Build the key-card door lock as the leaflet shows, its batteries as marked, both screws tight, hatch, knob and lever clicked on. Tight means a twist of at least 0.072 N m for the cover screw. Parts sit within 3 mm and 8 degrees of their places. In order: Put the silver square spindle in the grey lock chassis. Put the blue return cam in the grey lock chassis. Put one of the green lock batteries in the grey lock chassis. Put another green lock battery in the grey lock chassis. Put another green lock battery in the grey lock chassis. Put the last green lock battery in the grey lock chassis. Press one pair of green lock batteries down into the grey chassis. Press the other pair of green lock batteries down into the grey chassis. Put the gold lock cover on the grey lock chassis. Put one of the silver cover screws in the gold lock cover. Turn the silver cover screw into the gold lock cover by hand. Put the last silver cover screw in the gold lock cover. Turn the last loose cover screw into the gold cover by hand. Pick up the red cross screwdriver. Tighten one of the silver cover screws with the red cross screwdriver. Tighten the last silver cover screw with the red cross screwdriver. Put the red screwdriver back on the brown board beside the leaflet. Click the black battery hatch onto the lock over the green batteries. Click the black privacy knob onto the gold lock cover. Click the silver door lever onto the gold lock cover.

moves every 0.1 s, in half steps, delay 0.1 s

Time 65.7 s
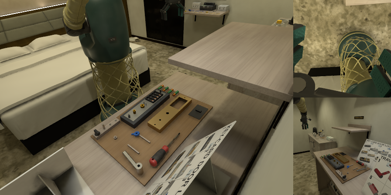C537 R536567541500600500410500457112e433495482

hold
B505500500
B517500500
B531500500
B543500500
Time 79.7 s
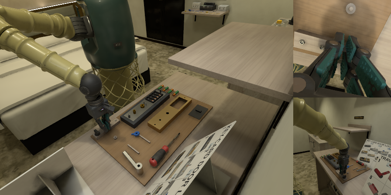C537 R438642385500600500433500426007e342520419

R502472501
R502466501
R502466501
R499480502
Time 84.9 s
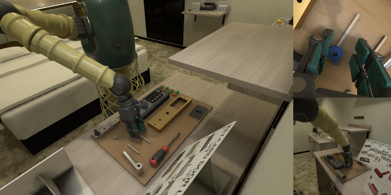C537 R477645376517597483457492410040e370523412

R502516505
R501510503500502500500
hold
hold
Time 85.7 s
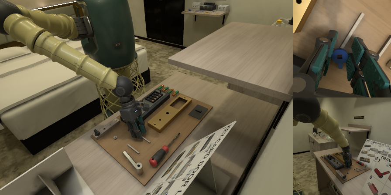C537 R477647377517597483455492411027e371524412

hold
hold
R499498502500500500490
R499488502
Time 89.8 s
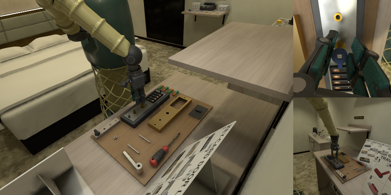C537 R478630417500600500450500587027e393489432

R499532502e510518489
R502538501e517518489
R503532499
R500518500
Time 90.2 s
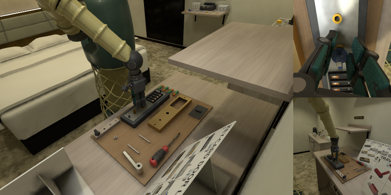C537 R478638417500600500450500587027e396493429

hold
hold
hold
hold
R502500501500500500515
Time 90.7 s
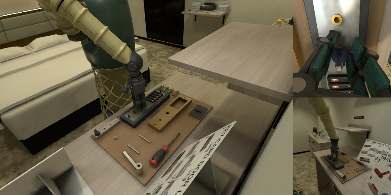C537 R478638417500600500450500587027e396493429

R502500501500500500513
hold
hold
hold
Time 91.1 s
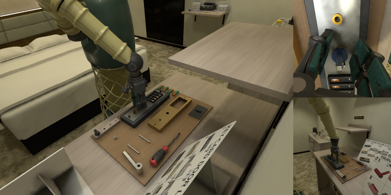C537 R478638417500600500450500587040e397493429

hold
R500476500
R499450502500498500500e474478514
R505432510498492499500e469472516
R511432521497480501500e478472520
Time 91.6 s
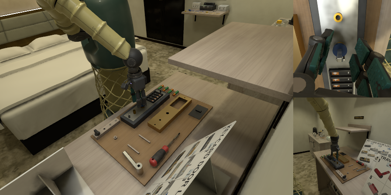C537 R478629418500600500448501585040e392489432

R526458541494456504500e508480518
R541488564494434506521e538492512
R549508577491422507500e558500510
R552518580489420507500e566504511
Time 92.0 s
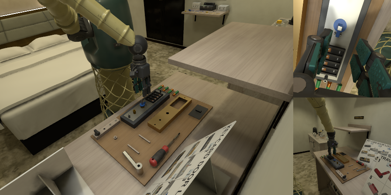C537 R486624430498600494416502555059e398486435

R551524582490418505500e568506512
R552524580490418503500e565506513
R550522580489418500500e563506514
R552522580488418498500e560506515
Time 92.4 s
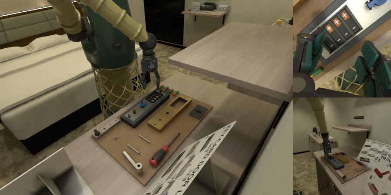C537 R497630447502599485400501494061e413488438

R552524580489420496500e560508517
R548528579491422497500e558512517
R543534569492430497500e557516514
R535542555493442495500e554522509
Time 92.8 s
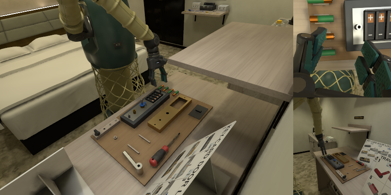C537 R508636464514597481420500440061e427490442

R521546535495462496500e544526501
R509542516499482497500
R503524503501494498500
R500508500
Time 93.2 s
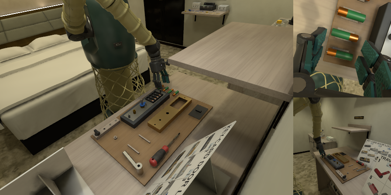C537 R511644469519597483433500426061e435495442

hold
hold
R501512498
R499522497
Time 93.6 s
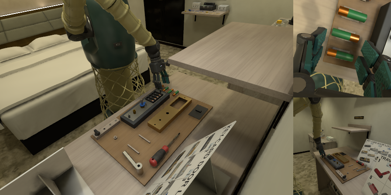C537 R511645469519597482433500426061e435496442

R501518498
hold
hold
R497500501500500500481
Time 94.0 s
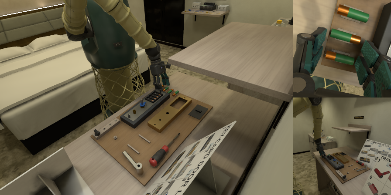C537 R511647468519597482433500426061e436497441

R500500500
hold
R500500500
hold
hold
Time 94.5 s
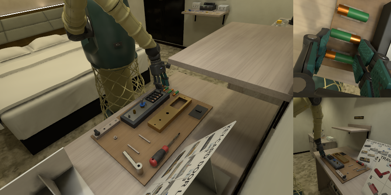C537 R511648468519597483433500426050e436497441

R500498500
R500488500
R500478500
R499484502
hold
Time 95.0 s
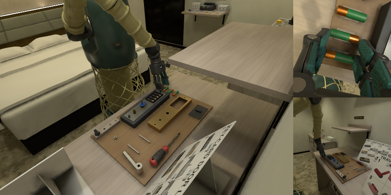C537 R511645468519597483433500426050e435495442

R502500501
hold
R500494500
R499476497500504500500
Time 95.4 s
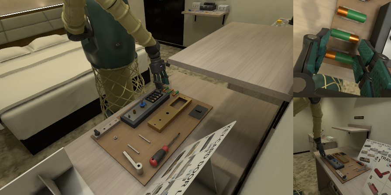C537 R511644468519597483433500426050e435495442

R496456492500512500500e474474508
R492444480500532500500e467466509
R487440466500552500500e467464516
R484454456499568502500e479468518
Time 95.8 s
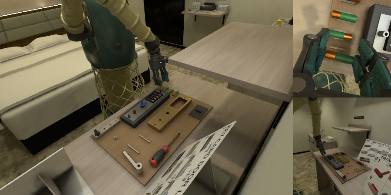C537 R510635465516597479421500439050e428488445

R482472451499578502500e496478518
R480488448500582500500e505486515
R480496448500584500500e509494512
R480502450499584502500e512500509
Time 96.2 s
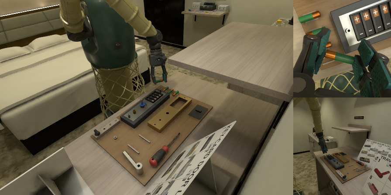C537 R505629454502597474400500494050e427484447

R480506448499582502500e514504503
R483510453500576500500e511508498
R485514460500566500500e512512496
R489522473499544502500e515514495
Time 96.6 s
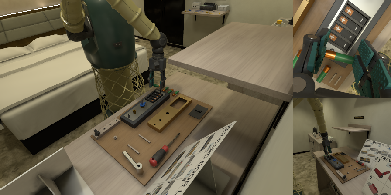C537 R501631444487597479414500552050e430486447

R495526485499524502500e517516495
R499518496498510499500e511510498
Re504502501
hold
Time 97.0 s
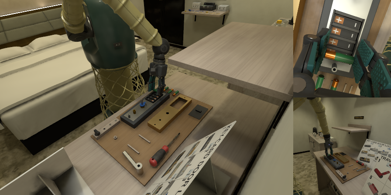C537 R500635441483597481424500566050e432488446

hold
R500502500
R502504501
R500510500
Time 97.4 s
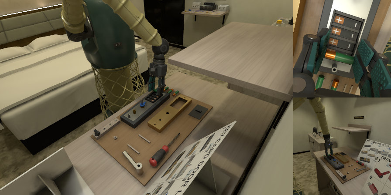C537 R500635441483597480424500565050e432489446

R499516502
R499512502
hold
hold
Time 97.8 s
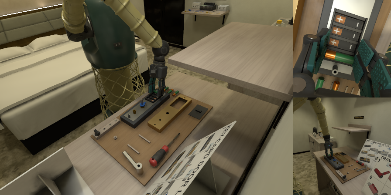C537 R501637441483597480424500565050e434489446

R497502501500500500515
R497502501500500500510
hold
hold
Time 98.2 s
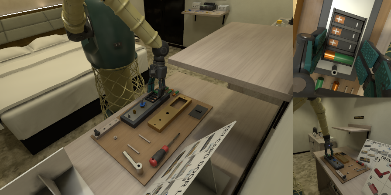C537 R500638441483597481424500565060e434490446

hold
hold
R505484504500492500500
R511470506500482500500
R523470513500460500500e487492500
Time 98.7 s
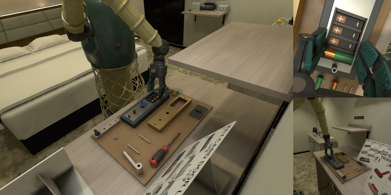C537 R501634442485597479420500560060e432488447

R534482519500438500504e492500493
R542490524500426500500e498506493
R547496528500422500500e499510491
R548498532500418500497e498514487
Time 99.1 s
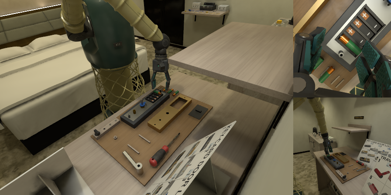C537 R510632447497597475401500511064e431489446

R546500532500418500500e496518482
R545506527500418500500e496524477
R545516527501420498500e499532474
R540530525501428498500e506540472
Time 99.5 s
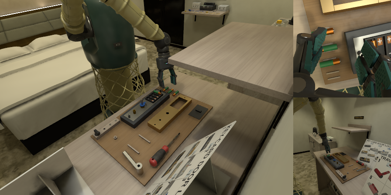C537 R520633453512597477413499451061e431494441

R532544522500440500500e514546473
R522548516500462500500e520542480
R510544508501482498500
R503526503
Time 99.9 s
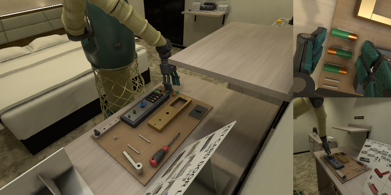C537 R526643456518597482432499426061e435503437

R500508500
hold
hold
R497514497
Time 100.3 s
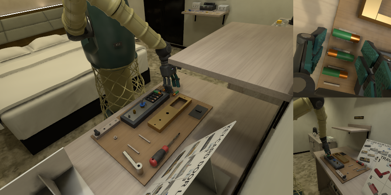C537 R526644456519597482433500426061e435503437

R495526496
R497520497
hold
hold
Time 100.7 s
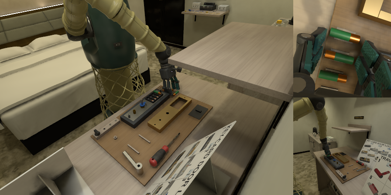C537 R525648455519597482432500426061e437505436

R499498502500500500481
hold
hold
R500500500
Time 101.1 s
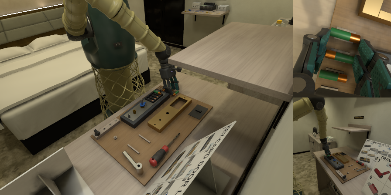C537 R525648456519597483432500426050e437505436

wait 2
R502498501
R502488501
R500478500
R500482500500500500490
